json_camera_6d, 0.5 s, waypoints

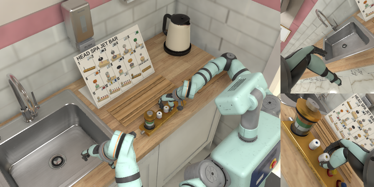R 131 75 1387, 2 69 73, -85 -37 37, 27, tips 12 19 104, 20 59 105, 5 58 105. L -139 233 941, 0 68 73, 93 28 -26, 81, tips 13 10 103, 18 -89 104, 3 -90 105. Base. Camera 1118, -1 -68 -73
{"right": {"position": [0.131, 0.075, 1.387], "rotation": [-0.523, 0.624, -0.580, -0.852, -0.371, 0.370], "gripper": 0.027, "thumb": [0.012, 0.019, 0.104], "index": [0.020, 0.059, 0.105], "middle": [0.005, 0.058, 0.105]}, "left": {"position": [-0.139, 0.233, 0.941], "rotation": [0.379, -0.677, 0.631, 0.925, 0.275, -0.260], "gripper": 0.081, "thumb": [0.013, 0.010, 0.103], "index": [0.018, -0.089, 0.104], "middle": [0.003, -0.090, 0.105]}, "base": [0.000, 0.000, 0.000]}

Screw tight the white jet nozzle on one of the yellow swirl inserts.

{"right": {"position": [0.131, 0.077, 1.388], "rotation": [0.415, 0.657, -0.630, -0.910, 0.317, -0.268], "gripper": 0.032, "thumb": [0.012, 0.017, 0.104], "index": [0.020, 0.062, 0.105], "middle": [0.005, 0.061, 0.105]}, "left": {"position": [-0.139, 0.234, 0.940], "rotation": [0.379, -0.677, 0.631, 0.926, 0.275, -0.260], "gripper": 0.081, "thumb": [0.013, 0.010, 0.103], "index": [0.018, -0.089, 0.104], "middle": [0.003, -0.090, 0.105]}, "base": [0.000, 0.000, 0.000]}
